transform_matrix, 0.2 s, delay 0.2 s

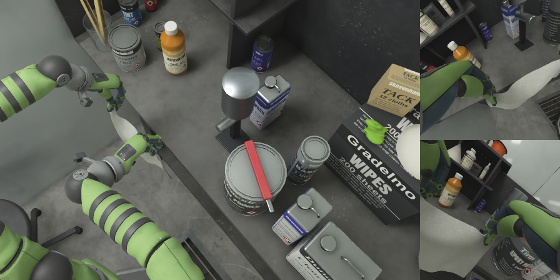R 467 324 201, 44 0 -90, 89 13 44, 0, tips 14 35 146, 24 46 145, 6 46 144. L 461 521 185, -13 -5 -99, -99 1 13, 0, tips 14 -33 146, 23 -45 144, 7 -46 144. Camera 344 -68 1182, 25 29 -92, 77 -64 0
right matrix: -0.119 0.889 0.443 0.467 0.991 0.132 0.001 0.324 -0.057 0.439 -0.897 0.201; gripper: 0.000; thumb: 0.014 0.035 0.146; index: 0.024 0.046 0.145; middle: 0.006 0.046 0.144
left matrix: -0.002 -0.992 -0.125 0.461 -0.999 0.008 -0.048 0.521 0.049 0.125 -0.991 0.185; gripper: 0.000; thumb: 0.014 -0.033 0.146; index: 0.023 -0.045 0.144; middle: 0.007 -0.046 0.144

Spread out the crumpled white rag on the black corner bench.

right matrix: 0.033 0.897 0.441 0.463 0.997 -0.001 -0.073 0.322 -0.065 0.442 -0.895 0.181; thumb: 0.016 0.050 0.144; index: 0.020 0.033 0.140; middle: 0.006 0.041 0.141
left matrix: -0.012 -0.991 -0.134 0.466 -0.997 0.003 0.072 0.530 -0.071 0.134 -0.988 0.182; thumb: 0.016 -0.049 0.145; index: 0.021 -0.036 0.140; middle: 0.006 -0.039 0.141
